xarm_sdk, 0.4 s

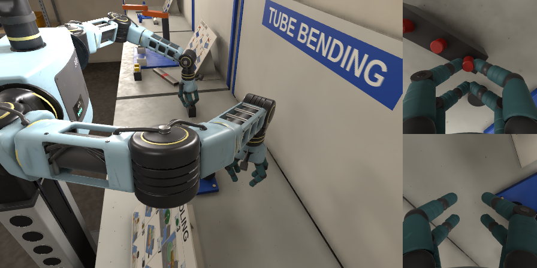R 539 -159 162, 0 0 -100, -86 52 0, 32, tips 18 -24 131, 19 24 131, -19 24 131, -19 -24 131. L 464 404 73, 0 0 -100, 51 -86 0, 9, tips 18 10 130, 19 -15 130, -19 -5 128, -19 5 127. Base. Camera 315 -601 685, 16 77 -62, 98 -20 2
right.set_servo_cartesian([539.4, -158.9, 161.7, 179.8, 0.0, -121.2])
right.set_gripper_position(244)
right.move_thumb(18.3, -24.5, 130.7)
right.move_index(18.6, 23.7, 131.0)
right.move_middle(-18.6, 24.2, 131.1)
right.move_ring(-18.6, -24.0, 131.2)
left.set_servo_cartesian([464.2, 404.4, 73.0, -180.0, -0.1, 30.7])
left.set_gripper_position(68)
left.move_thumb(18.5, 10.5, 129.6)
left.move_index(18.6, -14.7, 130.2)
left.move_middle(-18.6, -4.8, 127.6)
left.move_ring(-18.6, 5.1, 127.4)
base.move(0.0, 0.0, 0.0)

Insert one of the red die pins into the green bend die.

right.set_servo_cartesian([539.5, -159.0, 161.7, 179.8, 0.1, -121.2])
right.move_thumb(17.9, -24.2, 130.5)
right.move_index(18.6, 23.6, 131.0)
right.move_middle(-18.6, 24.1, 131.2)
right.move_ring(-18.6, -23.9, 131.2)
left.set_servo_cartesian([460.0, 395.1, 147.5, -180.1, -0.2, 28.7])
left.set_gripper_position(0)
left.move_thumb(18.5, -9.3, 118.9)
left.move_index(18.6, 19.1, 109.3)
left.move_middle(-18.6, 19.9, 109.9)
left.move_ring(-18.6, -19.5, 110.7)
base.move(-0.1, -0.1, 0.0)
